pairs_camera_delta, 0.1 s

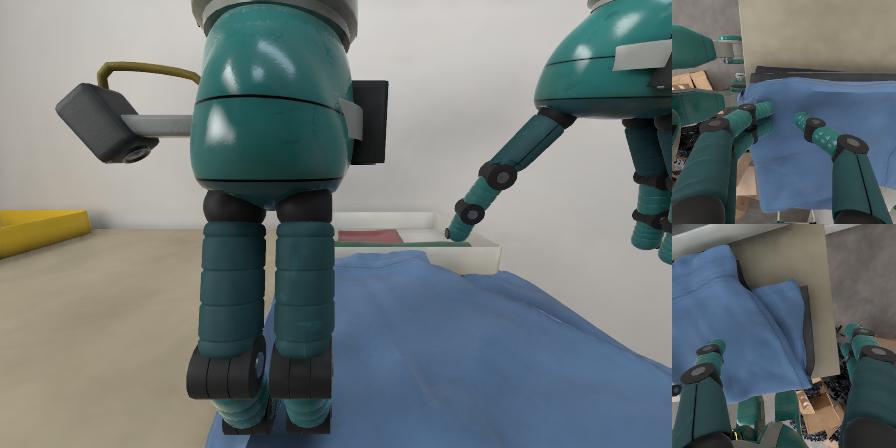R 182 7 197, 0 91 42, 98 7 -16, 126, tips 0 -75 145, 12 74 147, -12 74 146. L -22 72 130, 0 97 25, 0 -25 97, 22, tips 0 20 145, 12 -19 146, -12 -19 146. Base. Head 0 14. Camera 179, 0 -97 -25

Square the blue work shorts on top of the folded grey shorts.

R: position x=+0 y=+0 z=+0 thumb thumb_x=+0 thumb_y=+0 thumb_z=+0 index index_x=+0 index_y=+0 index_z=+0 middle middle_x=+0 middle_y=+0 middle_z=+0 | L: position x=+0 y=+4 z=+1 grip=+1 thumb thumb_x=+0 thumb_y=+1 thumb_z=+0 index index_x=+0 index_y=+0 index_z=+0 middle middle_x=+0 middle_y=+0 middle_z=+0 | base forward=+0 left=+0 turn_left=+0.0
